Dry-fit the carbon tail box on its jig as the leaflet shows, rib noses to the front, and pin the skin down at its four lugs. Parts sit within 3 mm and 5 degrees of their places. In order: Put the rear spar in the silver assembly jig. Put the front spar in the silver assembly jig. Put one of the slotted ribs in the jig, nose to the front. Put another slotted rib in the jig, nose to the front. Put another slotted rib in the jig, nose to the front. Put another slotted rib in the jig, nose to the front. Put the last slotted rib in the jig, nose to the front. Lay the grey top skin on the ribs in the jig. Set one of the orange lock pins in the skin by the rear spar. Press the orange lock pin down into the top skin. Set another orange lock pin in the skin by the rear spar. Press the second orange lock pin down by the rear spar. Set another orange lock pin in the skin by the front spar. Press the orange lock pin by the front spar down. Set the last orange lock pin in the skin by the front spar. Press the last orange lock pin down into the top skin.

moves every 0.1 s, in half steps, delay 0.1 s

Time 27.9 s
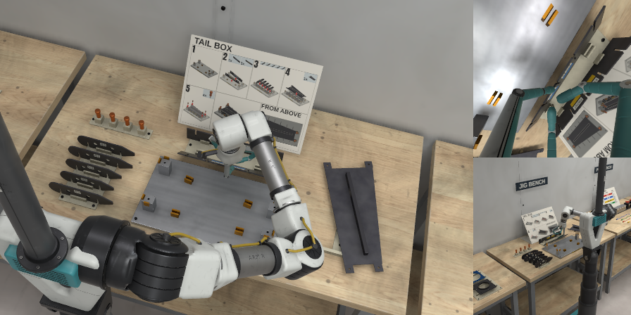C554 R518844496506597522527478594009t500501699i514508646m486507646e551789401

R505488531464500510500
R504490533464500510500e469464582
R505492531464500510500t500499501e470452584
R505494531464500510500e471444582
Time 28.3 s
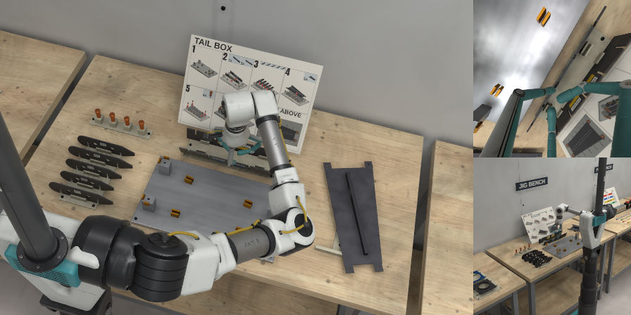C554 R519842500501600502528498596010t500503699i514508646m486507646e546784414

R505496531467500509500t500498501e467444581
R504500525471500506500t500498501e466450571
R503500523476500505500t500497501e466456563
R501500514482500503500e472468544
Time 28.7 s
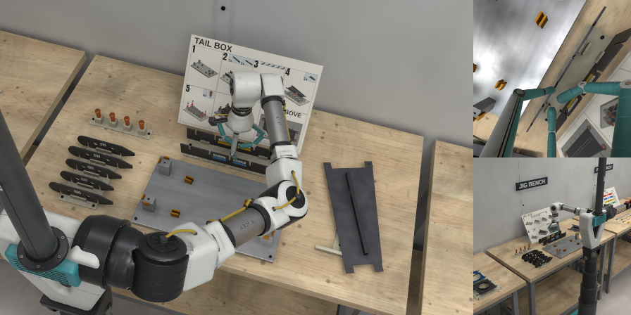C554 R520841503496599487527514595010t500502699i514508646m486507646e541776426

R499500509486500504500t500497501e478474534
R500500504t500498501e489478524
Re497480512
R498496499
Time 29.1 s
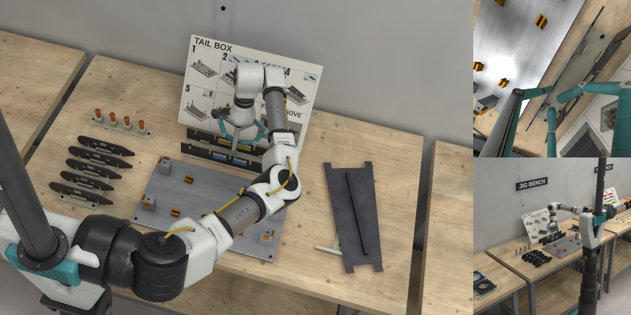C554 R520841504494598480527521594009t500499700i514508646m486507646e538772431

R498494499
R498486499
R497474498
R498458496t500501500e511472502
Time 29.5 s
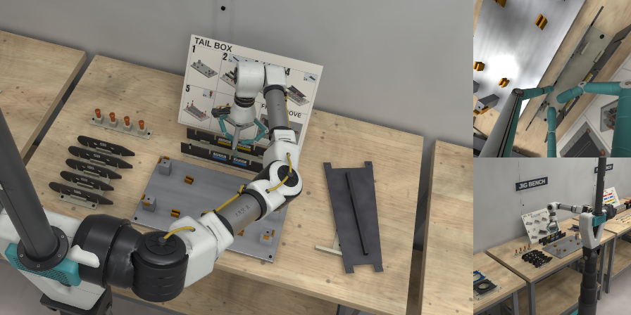C554 R521840505494598479527521594009t500499700i514508646m486507646e539770431

R498442496e514458504
R498434496t500501499e516448505
R498434496e515444506
R498452496
